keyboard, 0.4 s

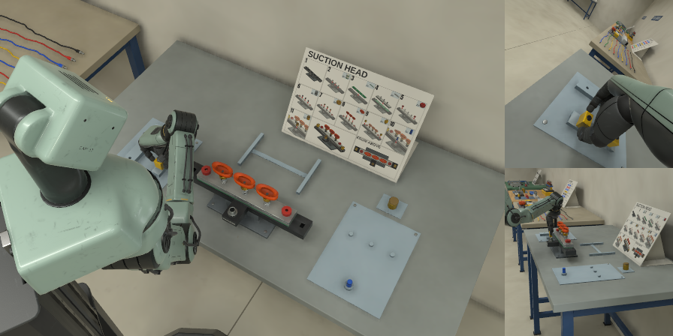R -346 1274 958, 0 100 -1, -85 1 53, 22, tips 20 28 148, 20 85 150, 8 52 89, -13 48 79. Base. Camera 1326, -3 81 59, 100 4 0

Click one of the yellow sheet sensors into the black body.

> f1 s1 x9 thumb 0 3 0 index 0 -5 0
